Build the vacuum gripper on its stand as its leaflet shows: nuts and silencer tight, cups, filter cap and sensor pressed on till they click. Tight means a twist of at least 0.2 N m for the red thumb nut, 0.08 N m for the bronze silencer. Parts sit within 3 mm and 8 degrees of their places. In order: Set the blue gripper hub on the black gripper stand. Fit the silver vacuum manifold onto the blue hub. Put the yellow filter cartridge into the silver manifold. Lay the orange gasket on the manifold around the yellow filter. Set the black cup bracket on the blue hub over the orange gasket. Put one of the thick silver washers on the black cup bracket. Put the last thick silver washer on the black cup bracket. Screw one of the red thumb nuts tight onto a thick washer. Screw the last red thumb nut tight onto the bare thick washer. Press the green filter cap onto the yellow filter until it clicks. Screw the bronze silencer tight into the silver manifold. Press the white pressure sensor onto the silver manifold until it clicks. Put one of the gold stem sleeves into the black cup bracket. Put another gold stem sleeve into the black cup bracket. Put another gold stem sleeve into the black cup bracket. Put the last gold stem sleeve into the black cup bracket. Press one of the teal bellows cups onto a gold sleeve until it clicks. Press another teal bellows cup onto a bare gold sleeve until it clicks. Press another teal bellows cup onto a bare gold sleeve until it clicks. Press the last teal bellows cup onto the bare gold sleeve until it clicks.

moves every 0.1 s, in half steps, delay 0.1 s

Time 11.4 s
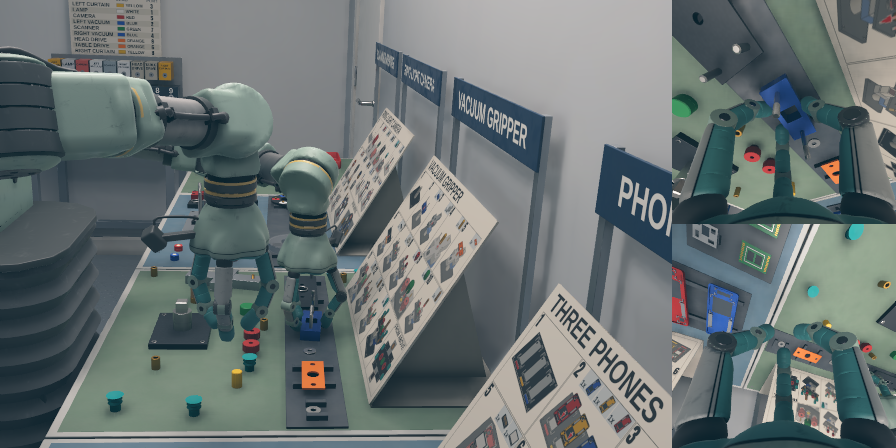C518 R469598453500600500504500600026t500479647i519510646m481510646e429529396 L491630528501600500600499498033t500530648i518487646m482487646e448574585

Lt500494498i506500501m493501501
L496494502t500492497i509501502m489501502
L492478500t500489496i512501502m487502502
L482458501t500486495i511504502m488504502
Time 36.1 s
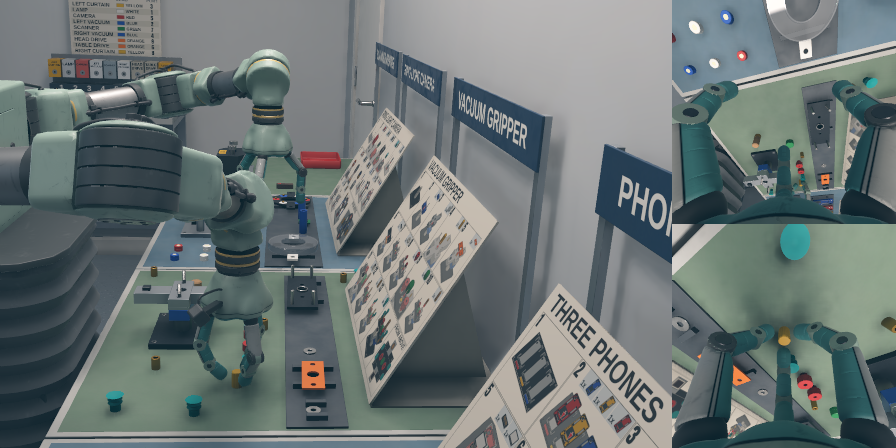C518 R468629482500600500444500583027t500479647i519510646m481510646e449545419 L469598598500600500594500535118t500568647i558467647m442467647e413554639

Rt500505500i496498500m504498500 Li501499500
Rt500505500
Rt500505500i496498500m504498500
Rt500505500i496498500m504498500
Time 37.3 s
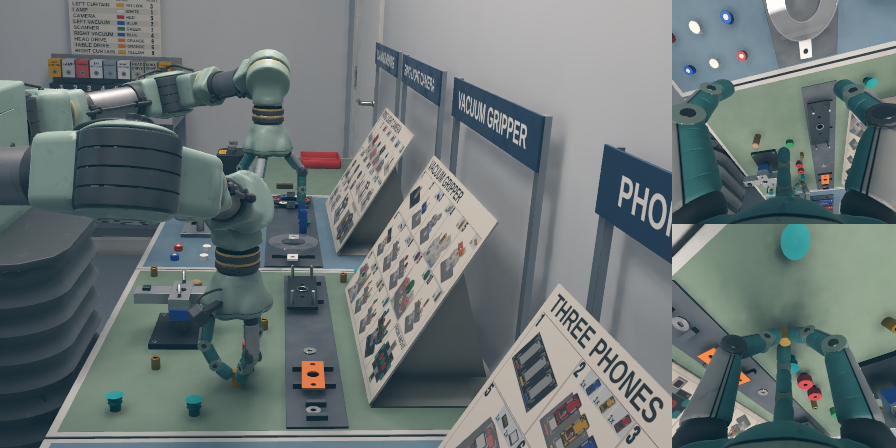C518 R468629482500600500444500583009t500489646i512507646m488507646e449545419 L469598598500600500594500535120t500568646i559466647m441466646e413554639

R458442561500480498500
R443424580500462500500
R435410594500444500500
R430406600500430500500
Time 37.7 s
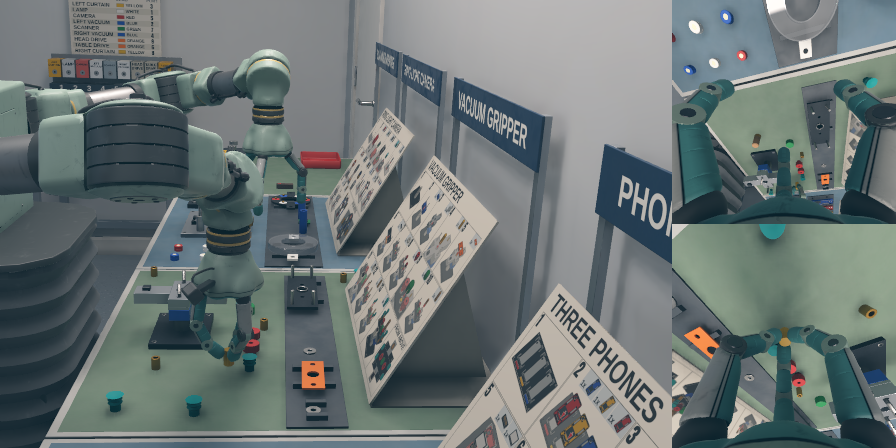C518 R462621492500600500435500576009t500489646i512507646m488507646e451537427 L469598598500600500594500535120t500568646i559466647m441466646e413554639

R430404604500418500500
R428404604500412500500
R428406604500412500500
R428418602500414500500
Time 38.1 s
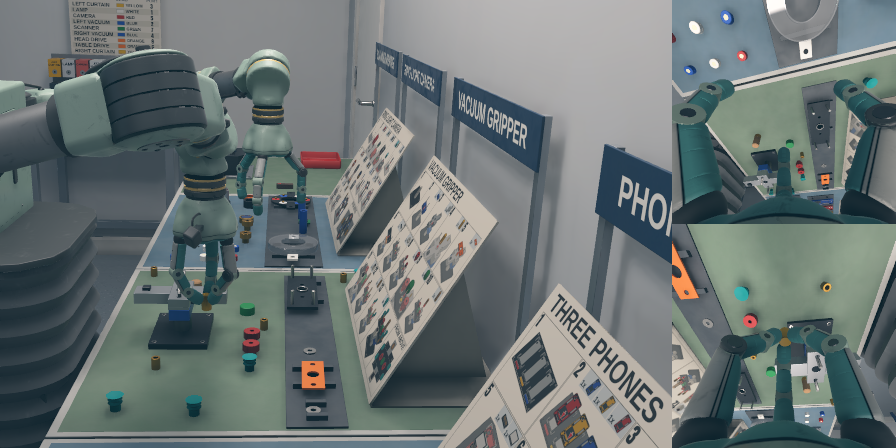C518 R452606508501600500409501542009t500489646i512507646m488507646e451526442 L469598598500600500594500535120t500568646i559466647m441466646e413554639

R437464590500424500500
R448516573500434502500
R467552546500454502500
R481562523502472502500
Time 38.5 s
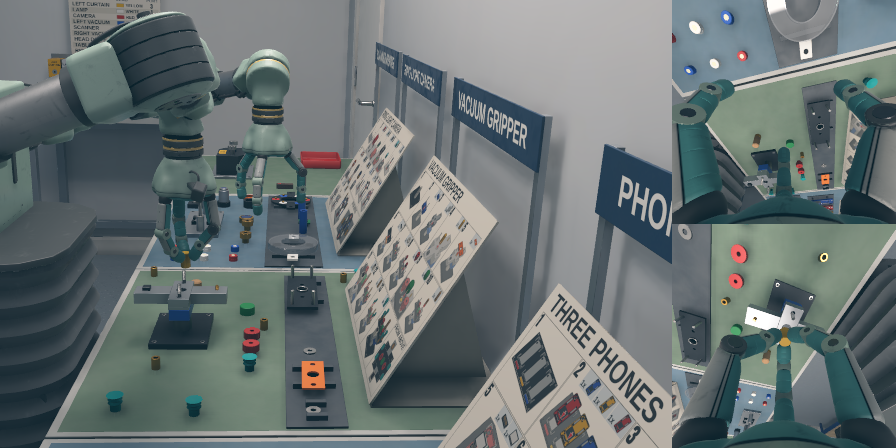C518 R442601522501600499400501503009t500489646i512506646m488507646e451524456 L469598598500600500594500535120t500568646i559466647m441466646e413554638

R492544506502486500500
hold
hold
hold
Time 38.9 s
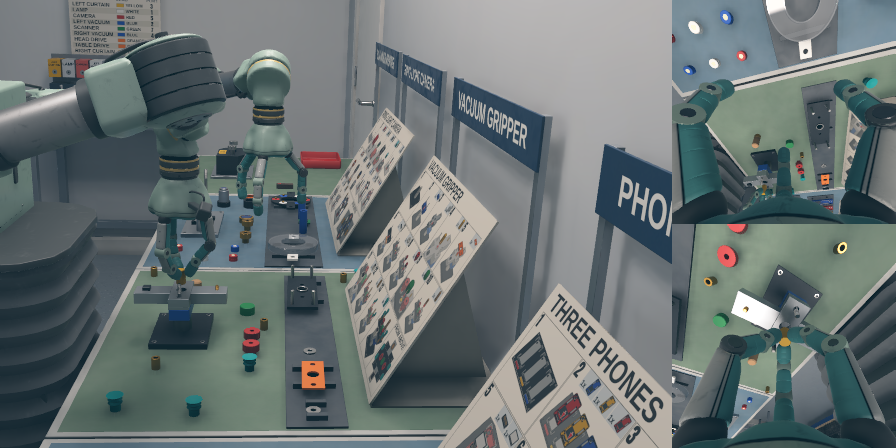C518 R441608524500600500400500493009t500489646i512506646m488507646e453528458 L469598598500600500594500535120t500568646i559466647m441466646e413554638

hold
hold
hold
hold
hold
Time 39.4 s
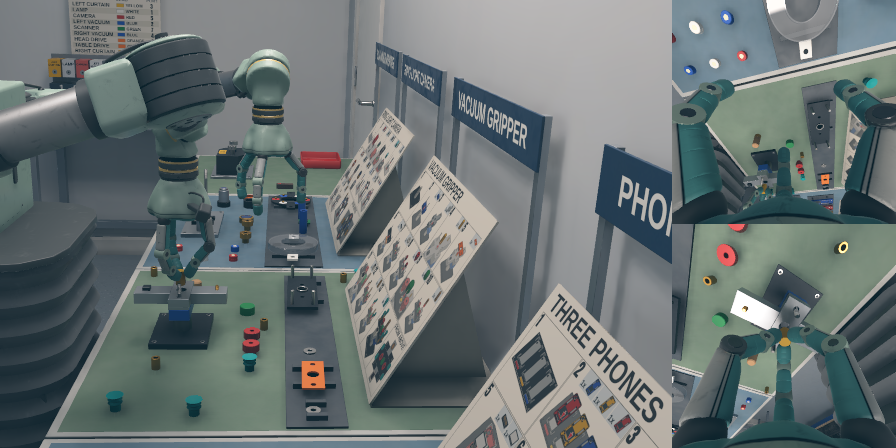C518 R441608524500600500400500493009t500489646i512506646m488507646e453528458 L469598598500600500594500535120t500568646i559466647m441466646e413554638

R498498498
R500502498
R502506498
R502512496
R500514496
R498514496
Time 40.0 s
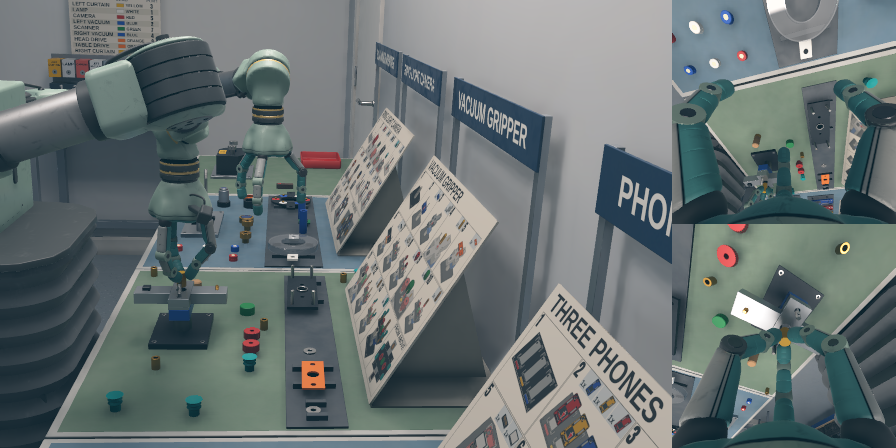C518 R442610524500600500400500493009t500489646i512506646m488507646e453529458 L469598598500600500594500535120t500568646i559466647m441466646e413554638

R498514498
R498514498
R498514498
R498510498i487494492
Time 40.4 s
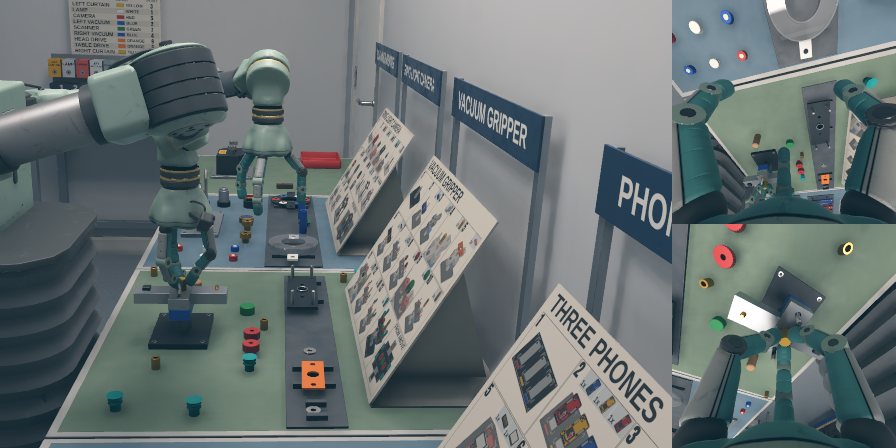C518 R442612524500600500400500493009t500489646i512506646m488507646e454531459 L469598598500600500594500535120t500568646i559466647m441466646e413554638

hold
hold
hold
R498498498500500502500t500506497i492496496m508496496
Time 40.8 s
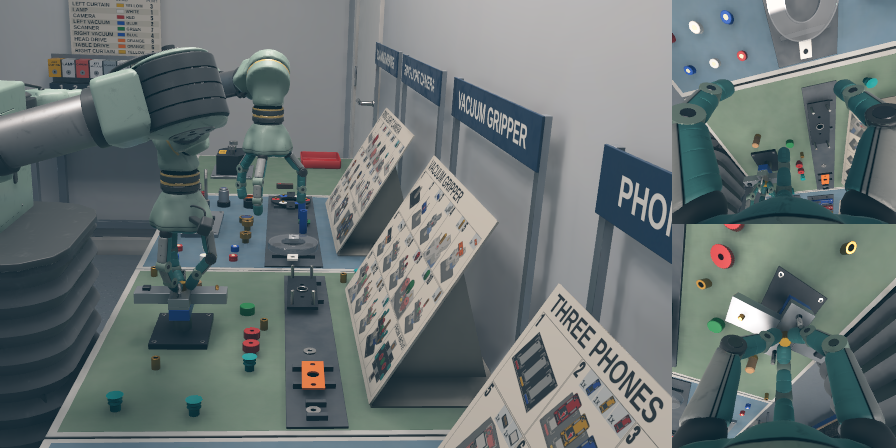C518 R442613524500600500400500493009t500489646i512507646m488507646e454531459 L469598598500600500594500535120t500568646i559466647m441466646e413554638

Rt500501500i499499500m501499500
Rt500499500i501501500m499501500
Rt500497500i502501500m498501500
Rt500496500i503502500m497502500
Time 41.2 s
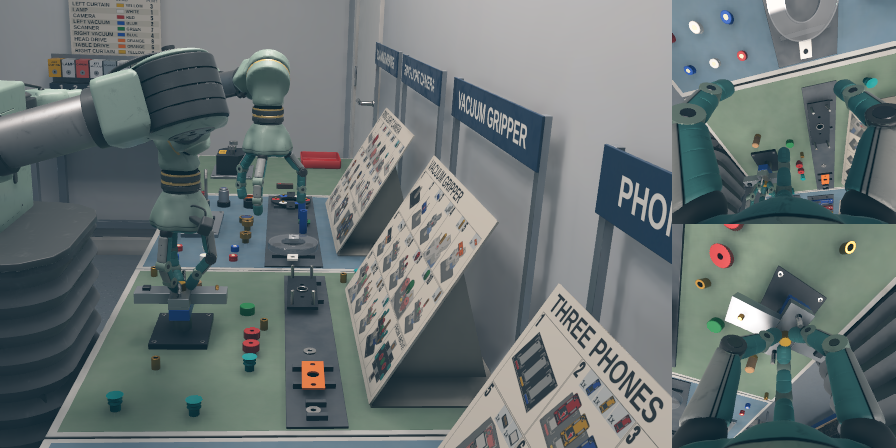C518 R441613524499600500400499493012t500488646i513508646m487508647e454531459 L469598598500600500594500535120t500568646i559466647m441466646e413554638

Ri502501500
Rt500497500m498501500
Rm498501500
R498490498
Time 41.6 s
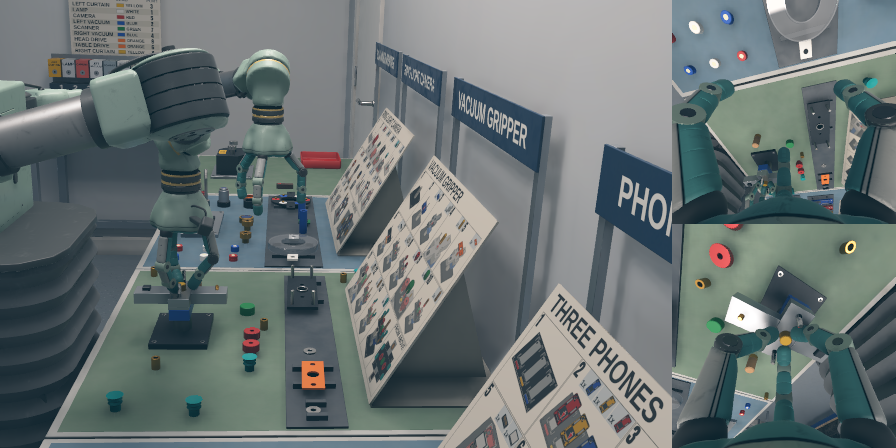C518 R442613524499600500400499493018t500484646i515509646m484509646e454532459 L469598598500600500594500535120t500568646i559466647m441466646e413554638

R500470496t500499500m499500500
R509448489500492498500t500499500m501500500
R535432476500472498500t500499500m501500500
R562436456500450500500
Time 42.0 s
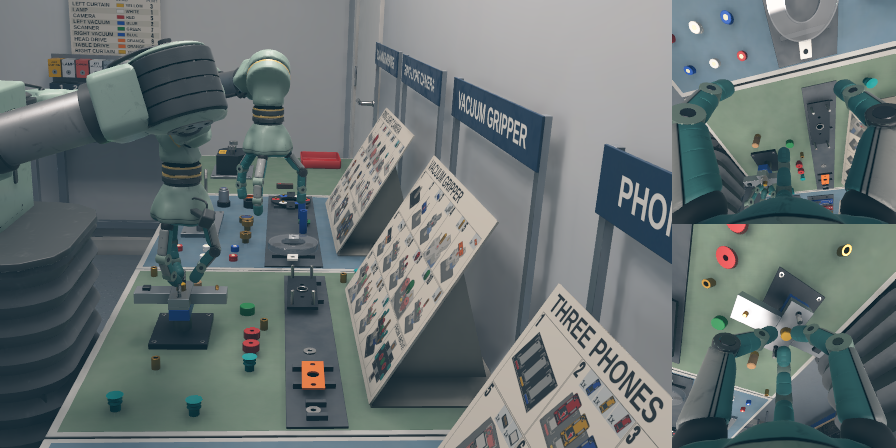C518 R443608523500600500401500490019t500483646i515509646m484509646e452528457 L469598598500600500594500535120t500568646i559466647m441466646e413554638

R591458441500428500500
R608484427500412502500t500499500i501500500m499500500
R614502425500400500500
R616510423502394500500
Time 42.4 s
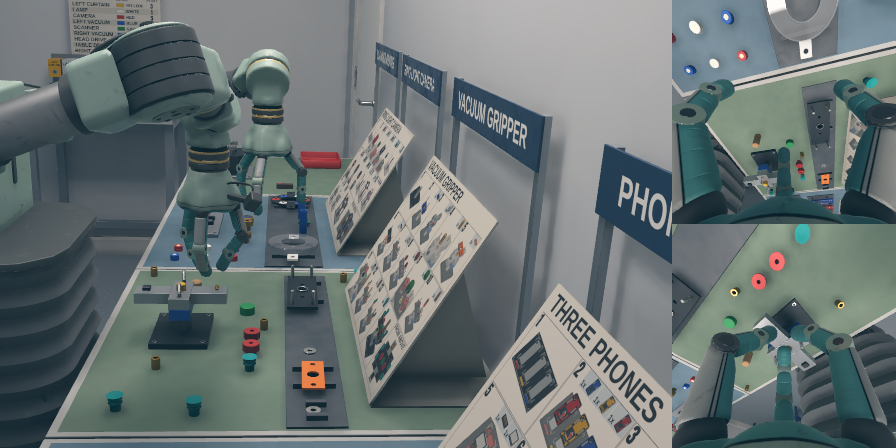C518 R458603514499600500413499450020t500482646i516509646m484509646e451525446 L469598598500600500594500535120t500568646i559466647m441466646e413554638

R612512425502392500500
R612512425502390500500
R614514423500392498500
R616518423500396498500
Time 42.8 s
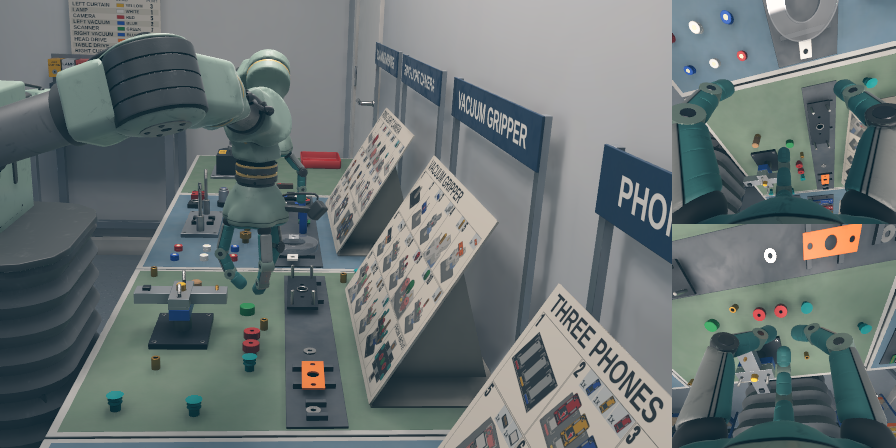C518 R476605502499600500454500411021t500482646i516509646m484509646e451528439 L469598598500600500594500535120t500568646i559466647m441466646e413554639

R612528425500408498500
R594538436500424498500
R565548454500446498500
R535546474502466498500
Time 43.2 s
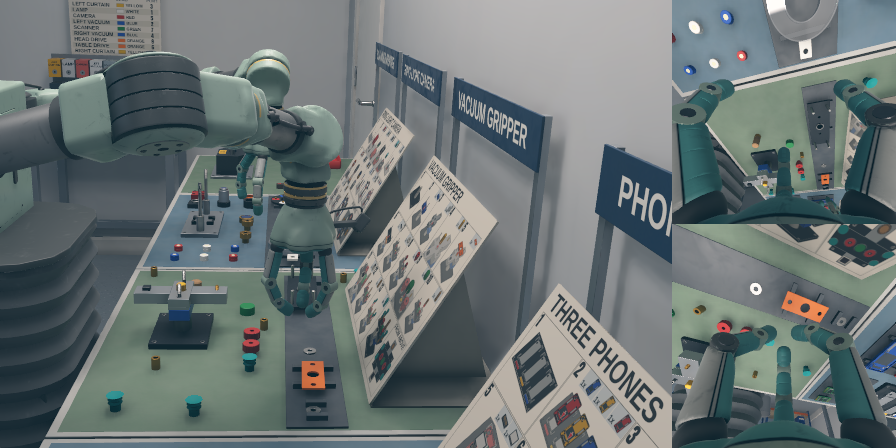C518 R492611492499600500497500400021t500482646i516509646m484509646e452533437 L469598598500600500594500535120t500568646i559466647m441466646e413554639

R513532487
hold
R498504498
hold
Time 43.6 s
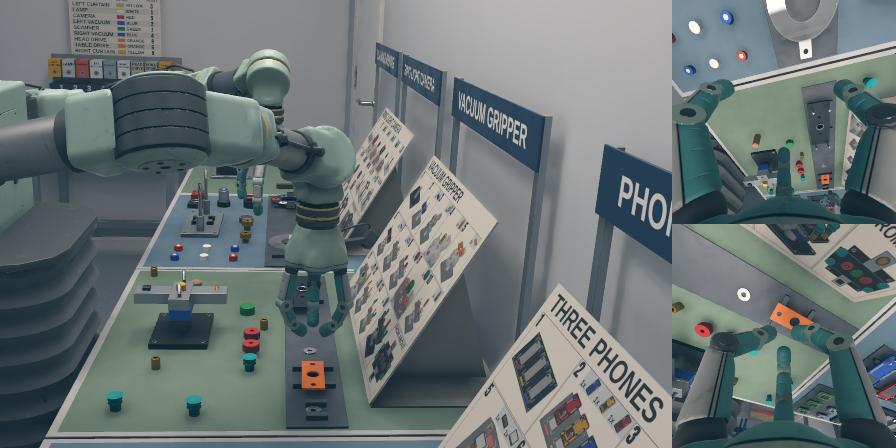C518 R494615491499600501504501400021t500482646i516509646m484509646e453536436 L469598598500600500594500535120t500568646i559466647m441466646e413554639

hold
R498498498
Rt500494503i506503503m495503503
Rt500476506i522513506m479512506
Rt500453505i540524504m460523504
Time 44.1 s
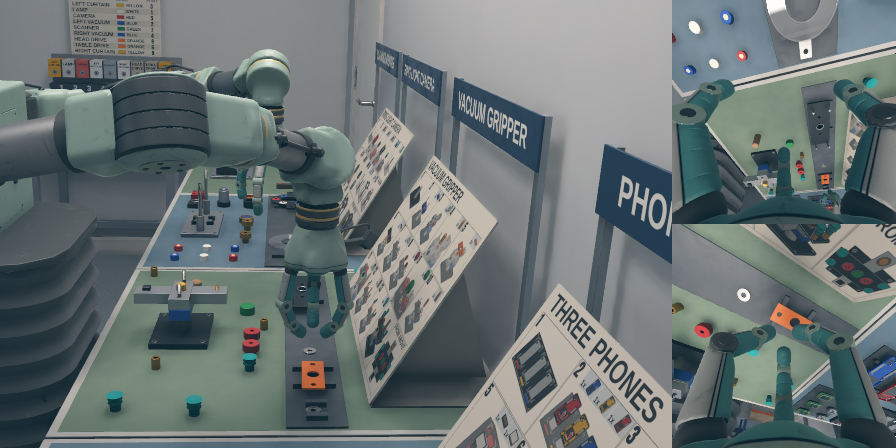C518 R494615491499600501504501400037t500473649i523513650m477513650e453536436 L469598598500600500594500535120t500568646i559466647m441466646e413554639

Rt500447498i546527498m454527498
Ri535520494m465521494
Rt500480494
hold
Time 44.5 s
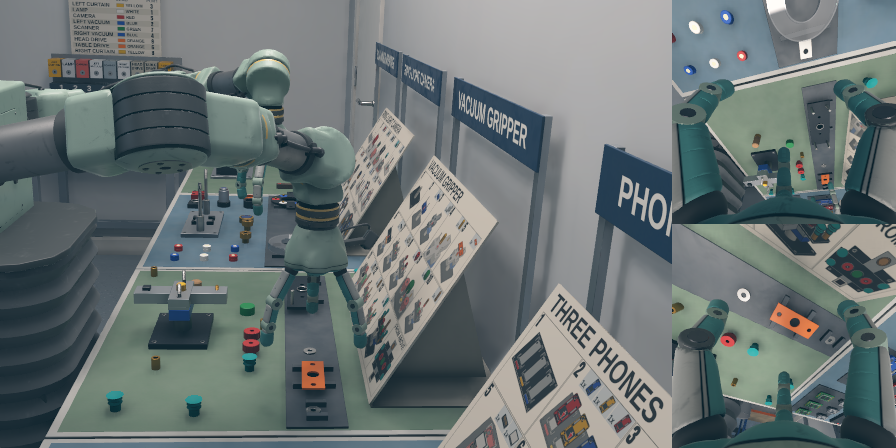C518 R494615491499600501504501400142t500419647i569540647m431540647e453536436 L469598598500600500594500535120t500568646i559466647m441466646e413554639

hold
hold
Rt500505500i498499499m502498499
Rt500513504i489494503m511493503
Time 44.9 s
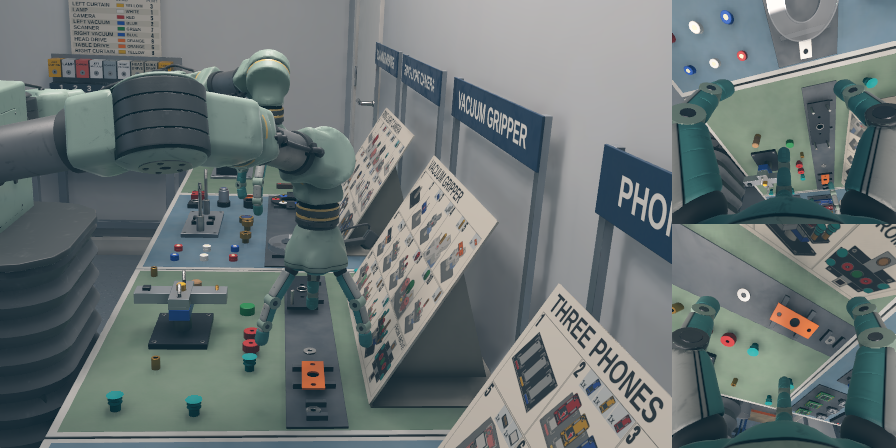C518 R494615491499600501504501400142t500418646i570540647m430541647e453536436 L469598598500600500594500535120t500568646i559466647m441466646e413554639

Rt500525506i482490505m518489505
Rt500524505i482489504m518489504
Ri482489503m518489503
Rt500510500i484491501m516491501
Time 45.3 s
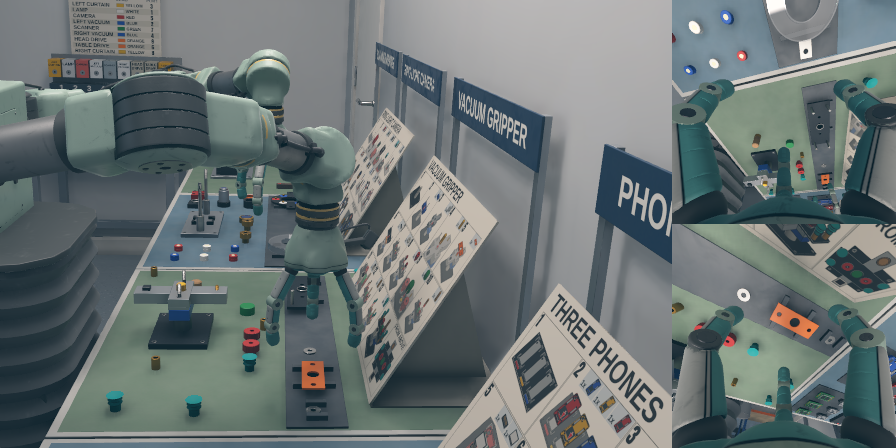C518 R494615491499600501504501400097t500445652i550529651m450528651e453536436 L469598598500600500594500535120t500568646i559466647m441466646e413554639

Rt500508499i487493499m513493499
Rt500508499i491495499m509495499
Rt500510498i493496498m507496498
Rt500511497i494496498m506497498
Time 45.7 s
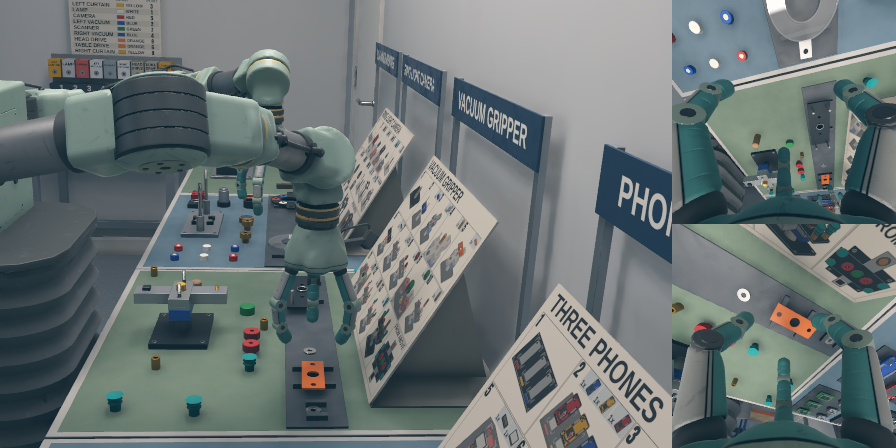C518 R494615491499600501504501400066t500458651i535520650m465520650e453536436 L469598598500600500594500535120t500568646i559466647m441466646e413554639

Rt500510496i495497497m505497497
Ri495497497m505497497
Rt500503498
hold
R498506498t500496493i501501490m499501490 Lt500491500i493504500m508504500
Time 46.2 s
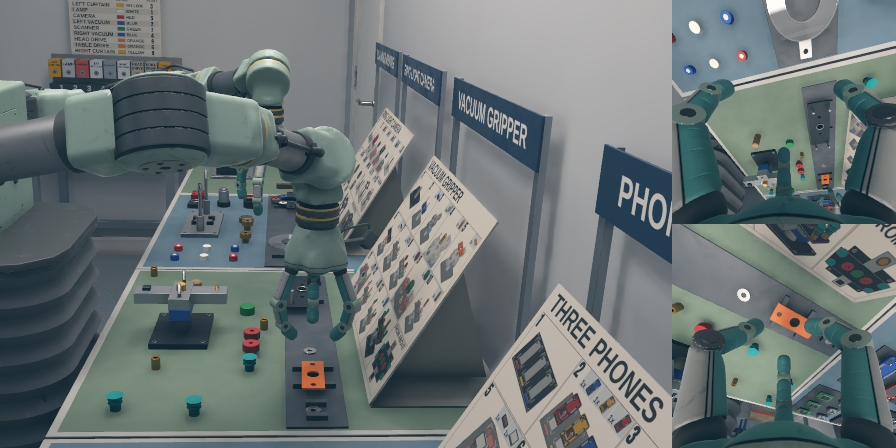C518 R494615491499600501504501400052t500466647i530517647m471517647e453536436 L469598598500600500594500535120t500568646i559466647m441466646e413554639

R498522498t500500489i498499486m502499486 Lt500487500i490506500m511506500
R500542498t500503489i501501494m498501494 Li490506500m511506500
R500562498498500500500t500507497i496498499m503498499 Lt500494500i496502500m505503500
R500572500t500497502i500500497m500500497 Lt500497500i496502500m503502500
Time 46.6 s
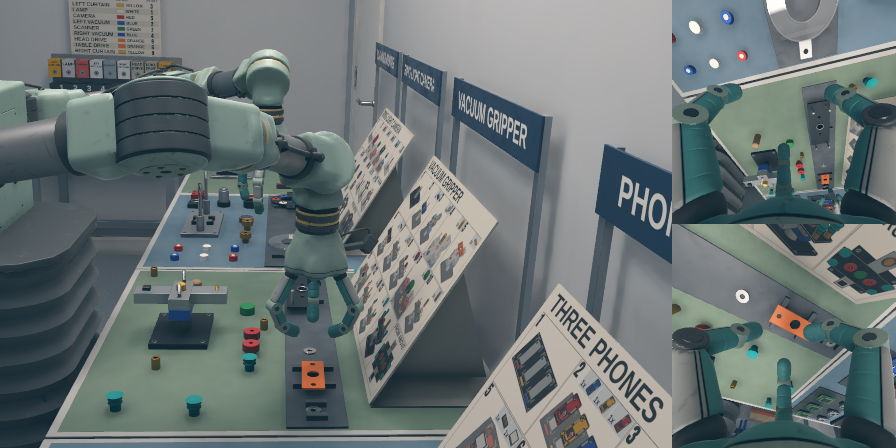C518 R494620491499600500504500400049t500469636i528517637m471516637e454539437 L469598598500600500594500535096t500555646i549472647m452472646e413554639

R498572500t500498498 Lt500500501i490506500m510506500
R498562498t500501496i502501500m498501500 Lt500503500i498501500m501501500
R498548498t500509495i491495496m509495496 Lt500499500i496502500m503502500
R496532496t500500499i500500499m500500499 Li503498500m496498500
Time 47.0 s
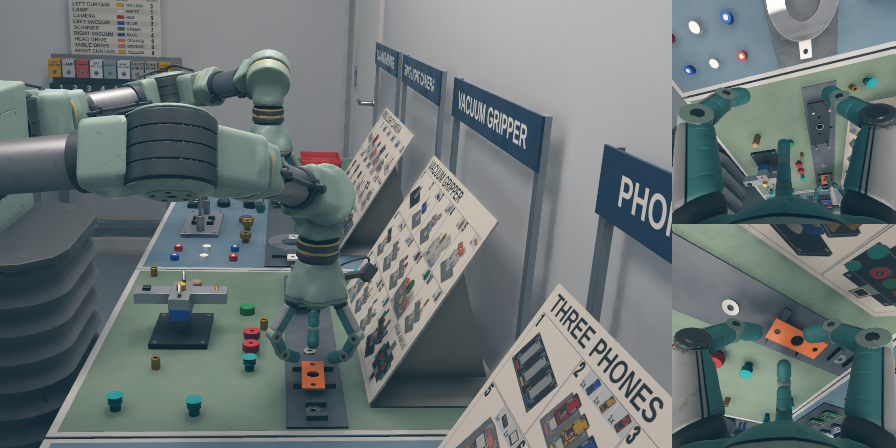C518 R495631491499600499504500400044t500470634i526515634m474515634e455546438 L469598598500600500594500535089t500556647i544474647m456475647e413554639

Rt500500499i498498498m503499498
Rt500496500i505503500m495503500
Ri503502500
R498498498t500499500
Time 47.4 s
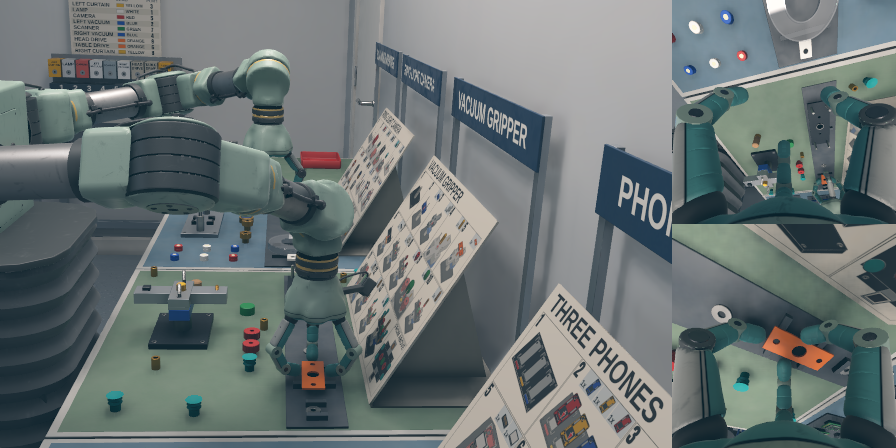C518 R494633491499600500504500400046t500468633i527515632m473516632e456547438 L469598598500600500594500535091t500554647i546473647m454473647e413554639

hold
Rt500504500i496498500m504498500
Rm504497500
Ri496497500
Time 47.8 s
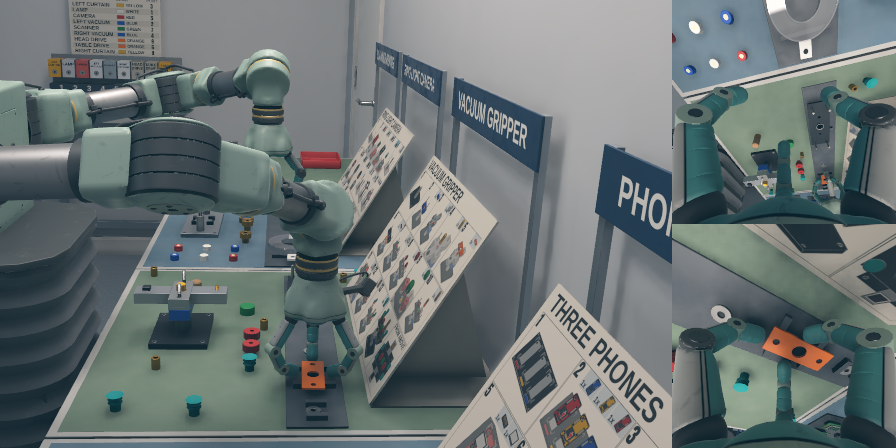C518 R494633491499600500504500400042t500471633i525515633m475515632e456548438 L469598598500600500594500535091t500554647i546473647m454473647e413554639

Rt500506499i496497500m504497500
Rt500506499i496497500m504498500
Rt500505500i496498500m504498500
Rt500499500i499500499m501500499
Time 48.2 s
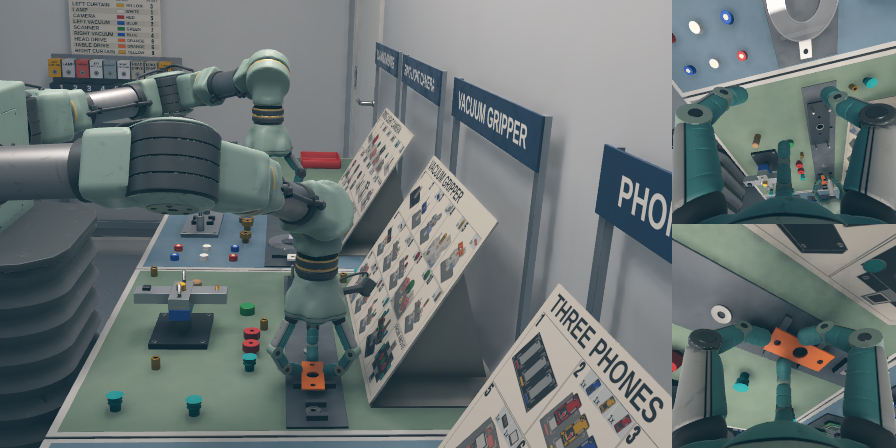C518 R494633491499600500504500400033t500476633i522512633m478513633e456547438 L469598598500600500594500535091t500554647i546473647m454473647e413554639

Rt500500498i496498497m504498497
R498494498t500501498i495498497
R494476500t500503499i495497498m505498498
R484454507
R459438524
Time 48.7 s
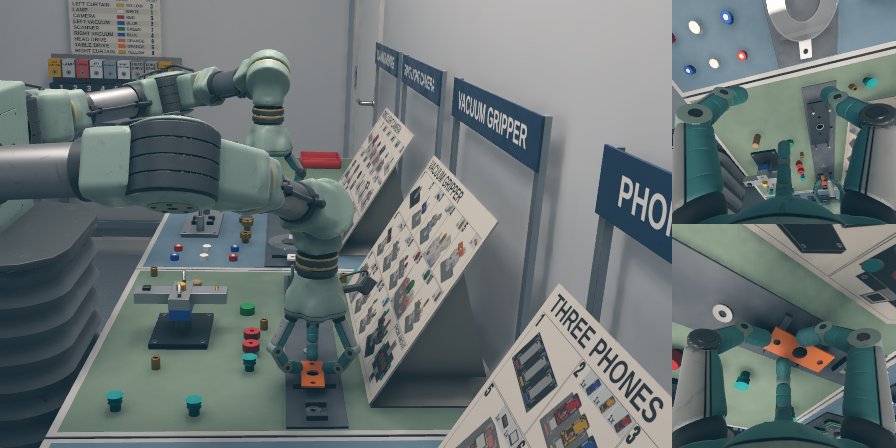C518 R494631491499600500504500400032t500476632i521511632m478512632e455546438 L469598598500600500594500535091t500554647i546473647m454473647e413554639

R432432544m505498498
R407436562500498500500i495499498
R392442573
R386448577500498500500e494454538
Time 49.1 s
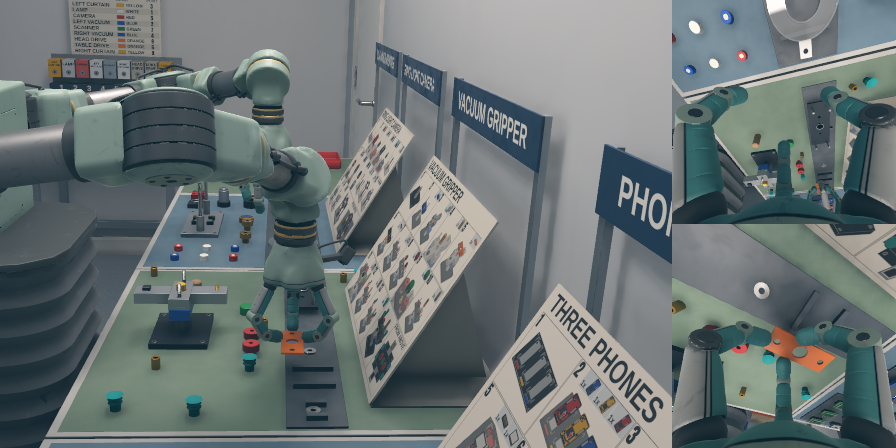C518 R482621500500600500505500400032t500476632i521511632m478512632e454538439 L469598598500600500594500535091t500554647i546473647m454473647e413554639

R382452579
R382454579
R382454577
R382452577
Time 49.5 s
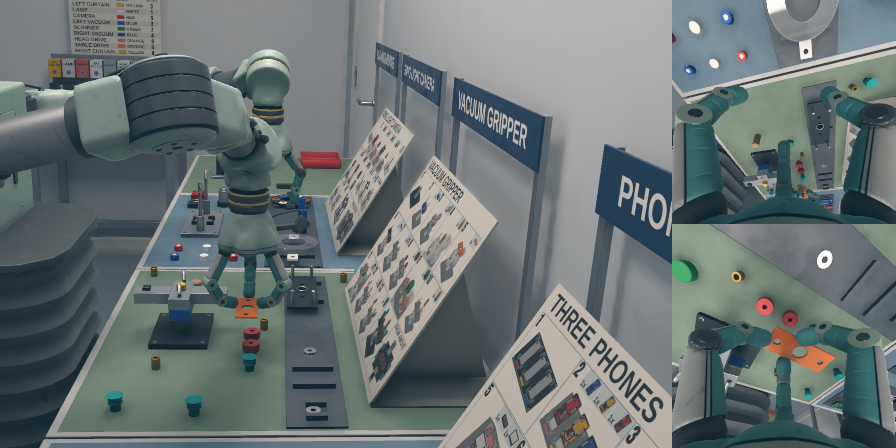C518 R462613514500600500505500400032t500476632i521511632m478512632e453531447 L469598598500600500594500535091t500554647i546473647m454473647e413554638

R382454577
R386462575500498500500
R394472570
R419494553
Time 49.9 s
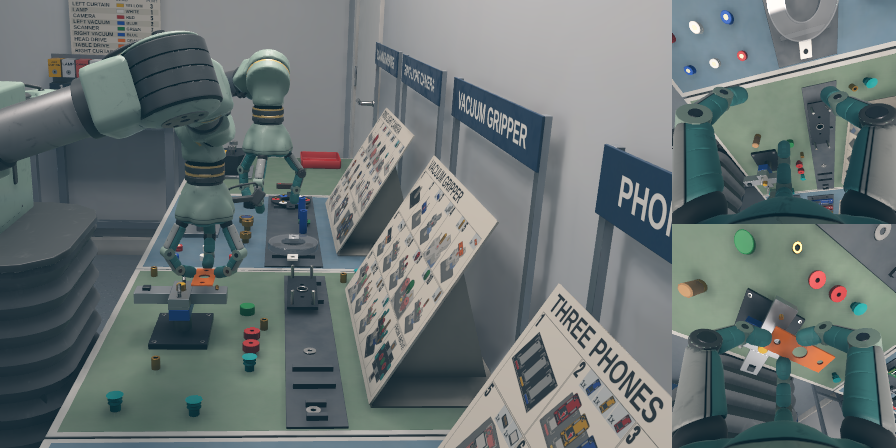C518 R445608526500600499506499400032t500476632i521511632m478512632e452526458 L469598598500600500594500535091t500554647i546473647m454473647e413554638

R446512533
R473518514
hold
hold
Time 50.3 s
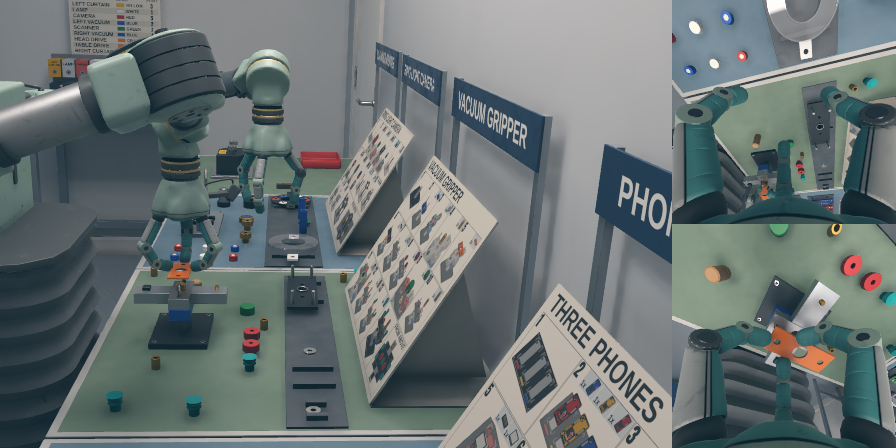C518 R441610529500600499506499400032t500476632i521511632m478512632e452527464 L469598598500600500594500535091t500554647i546473647m454473647e413554638

R498500498
hold
hold
Rm505499498
R498498498
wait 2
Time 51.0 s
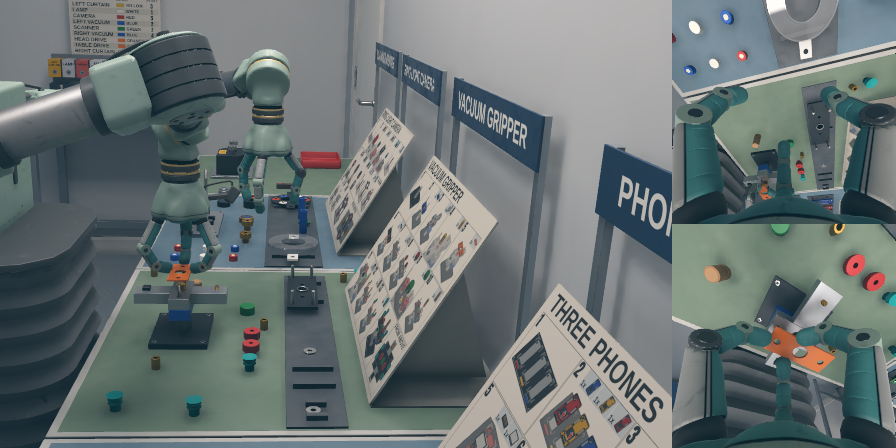C518 R441610529500600499506499400032t500477632i521511632m478512632e452528464 L469598598500600500594500535091t500554647i546473647m454473647e413554638

R498498498504500500500
R500500500512500497500
R502502500514500497500
R500506500
R500510498
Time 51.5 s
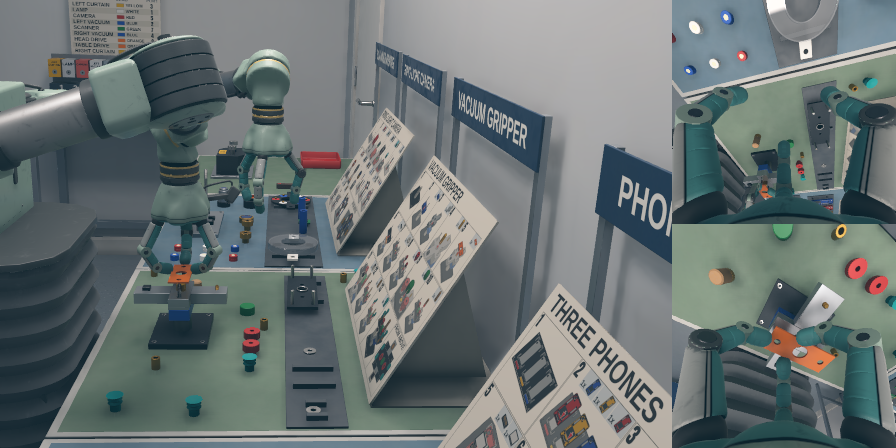C518 R441611529501600505506505400032t500477632i521511632m478512632e453529461 L469598598500600500594500535091t500554647i546473647m454473647e413554638

R498512500
R498514498
R496514498
R498514498
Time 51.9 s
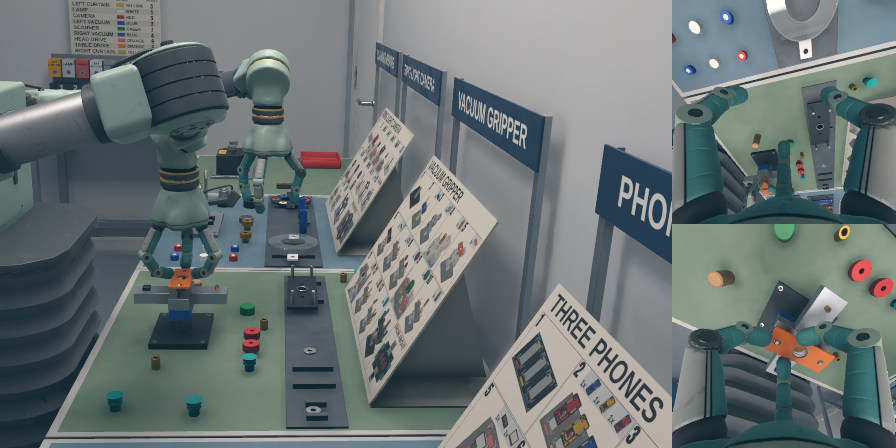C518 R441613530501600506506505400032t500477632i521511632m478512632e453531461 L469598598500600500594500535091t500554647i546473647m454473647e413554638

R498514498
R498514498
R498512498i494499498
R498510498
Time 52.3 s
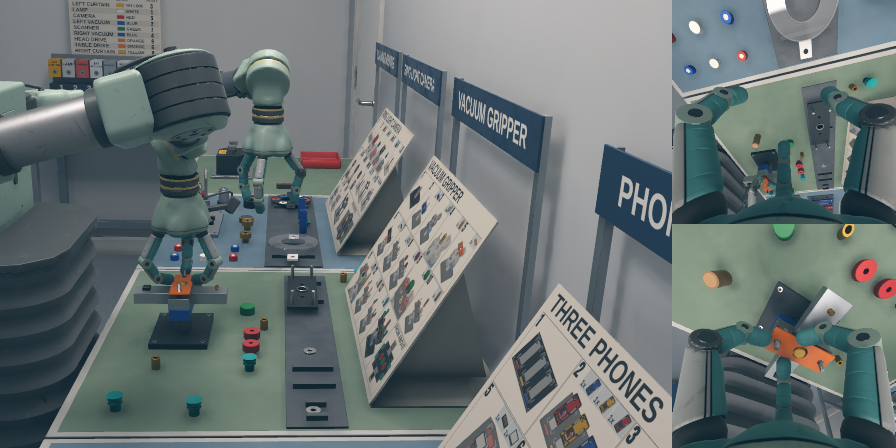C518 R441616530501600506506505400032t500477632i521511632m478512632e454532462 L469598598500600500594500535091t500554647i546473647m454473647e413554638

Rt500501499
hold
hold
hold
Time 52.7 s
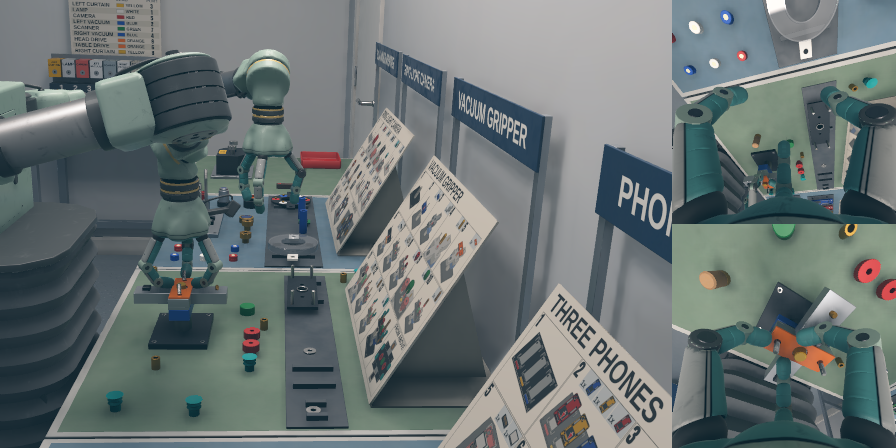C518 R441617530501600506506505400032t500477632i521512632m478512632e454533462 L469598598500600500594500535091t500554647i546473647m454473647e413554638

Ri497499499m503499499 Lt500493500i494503500m506503500
Rt500501500i499500500m501500500 Lt500488498i490506497m511506497
Rt500499500i501501500m499501500 Lt500488496i490506496m510506496
Rt500497500i502501500m498501500 Lt500489492i490506491m510506491
Rt500495500i504502500m496502500 Lt500489489i489507488m511507488
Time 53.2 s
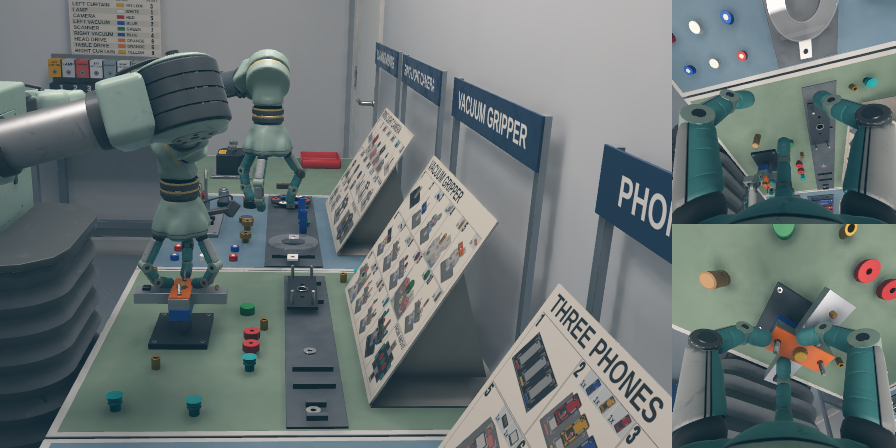C518 R441617530501600506506505400033t500476632i521512633m478512632e454533462 L469598598500600500594500535067t500541644i536479643m464479643e413554638

Rt500495500i504502500m496502500 Lt500488491i490506491m510506491
Rt500497500 Lt500492494i491505495m509505495
Rm498502500 Li493504499m504502499
Rm498501500 Lt500498499i495503499m505502499
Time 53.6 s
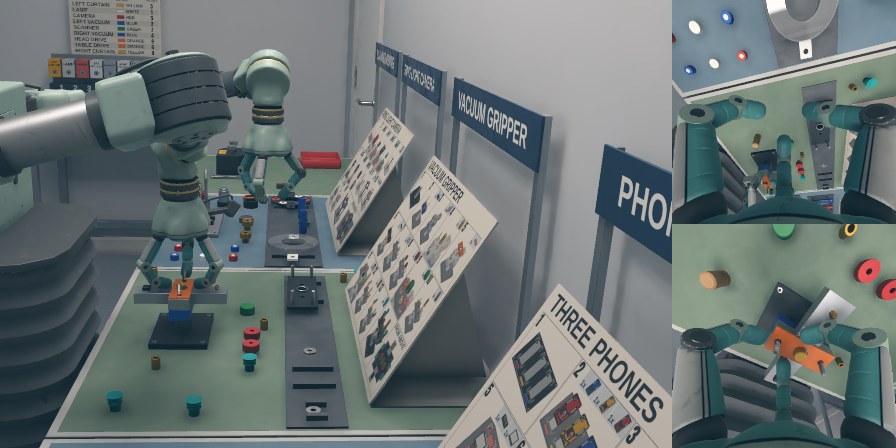C518 R441617530501600506506505400042t500471632i525514633m474514632e454533462 L469598598500600500594500535040t500528633i524486633m476486633e413554638

Lt500497500
Lt500505502i497501499m503502499
Rm500500501 Lt500496497i491505495m509506495
R498488496 L502500492t500497498i498501499m501501499
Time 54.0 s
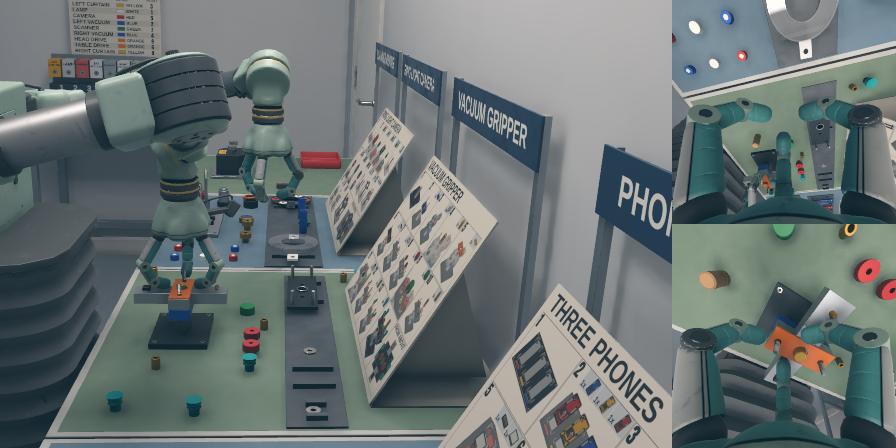C518 R441617530501600506506505400043t500471632i525514633m473515632e454533462 L469598598500600500594500535034t500529634i519489632m480488632e413554638

R498466494502502500500 L511510477t500492497i496503498m505503498
R505442484502508500500m501500500 L521522457t500498501i505497503m496498503
R517424457500522500500i501501500 L534536432500506500500
R534424424498538502500 L545546411500514500500
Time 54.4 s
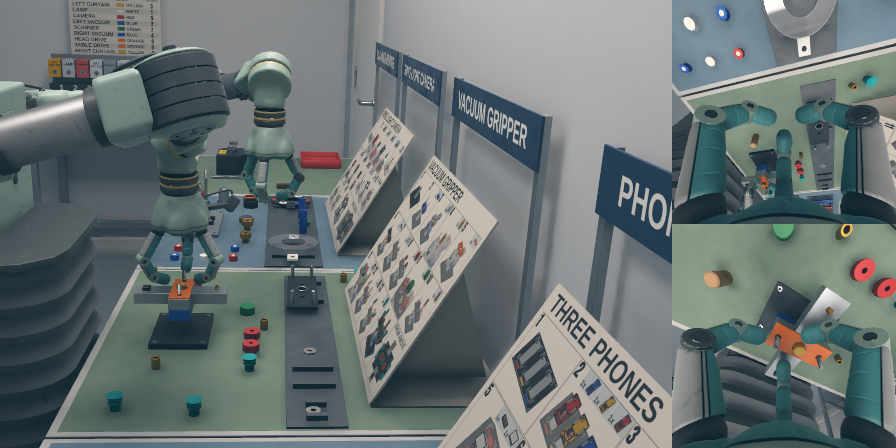C518 R441612529501600506504506400043t500471632i525514633m473515633e453529458 L471600595500600500594500535026t500522632i517490631m483490631e417556635

R548442393498554504500t500499501 L552554399500524500500
R557462374498566504500 L556558393500530500500m499499500
R562478364498576504500 L556560393500532500500
R562486362496582504500 L554564395500532498500
